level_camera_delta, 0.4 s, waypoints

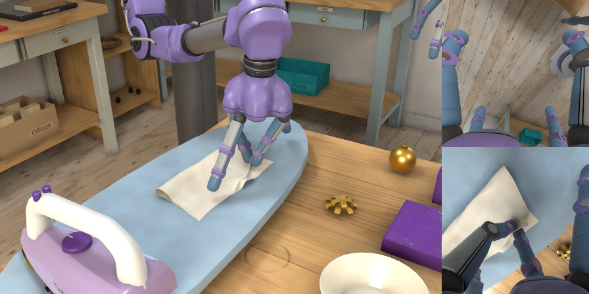R 47 476 824, -6 100 5, 81 8 -59, 0, tips 0 -9 181, 132 0 169, 0 6 182, -132 0 169. L 562 358 1144, 0 100 0, -76 0 -65, 195, tips 0 110 179, 110 0 179, 0 -110 179, -110 0 179. Camera 551, -2 48 88, 100 4 0

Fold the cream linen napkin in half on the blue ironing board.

R501504500500499500500t500508496i500500500m500488494r500500500 L500500500
